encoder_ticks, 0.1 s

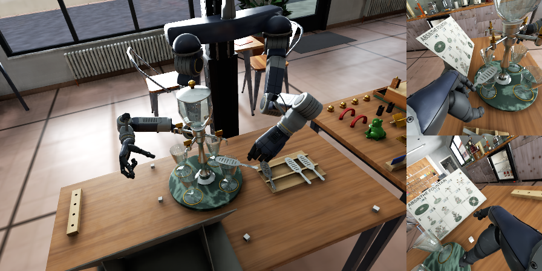R joints 51 17 41 92 62 -98 -1, 342 -507 120, 71 59 -37, 64 -77 0, 96, tips 15 -11 124, 24 104 125, 6 104 125, -10 40 66, -22 39 59. L joints -30 57 20 61 27 -104 -29, 505 -107 167, -39 -19 -90, -43 90 0, 25, tips 15 -18 125, 15 -75 126, 6 -43 74, -10 -40 66, -21 -39 60. Torso joints 480. Base. Camera 1089 -420 765, -78 18 -61, 30 95 -10
2625,2247,2517,3091,2759,929,2037,96,15,-11,124,24,104,125,6,104,125,-10,40,66,-22,39,59,1709,2702,2277,2738,2354,866,1714,25,15,-18,125,15,-75,126,6,-43,74,-10,-40,66,-21,-39,60,480,0,0,2048

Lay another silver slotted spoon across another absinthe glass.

2625,2247,2517,3091,2759,929,2037,96,15,-11,123,24,104,125,6,104,125,-10,40,66,-22,39,59,1751,2713,2271,2674,2383,827,1619,25,15,-19,125,15,-74,126,6,-43,74,-10,-40,66,-21,-39,60,480,0,0,2048
